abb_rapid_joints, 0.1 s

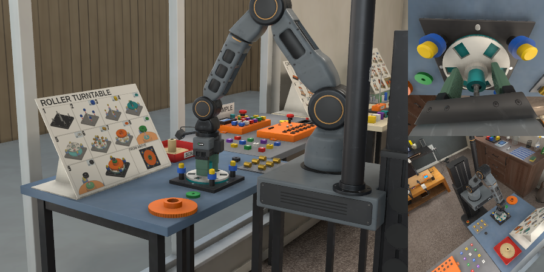R joints -10 28 125 0 27 0, 418 64 41, 0 0 -100, 18 -98 0, 58. Torso joints 490. Base. Camera -470 1409 496, 54 -81 -22, -83 -56 0
MoveAbsJ [-10.2,28.1,125.0,0.1,27.0,-0.2], vmax, fine, tool0;
g_MoveTo 58.4;
Set_torso [489.8];
Set_base [0.0,0.0,0.0];

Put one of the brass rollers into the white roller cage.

MoveAbsJ [-9.8,23.8,125.3,0.1,31.1,-0.3], vmax, fine, tool0;
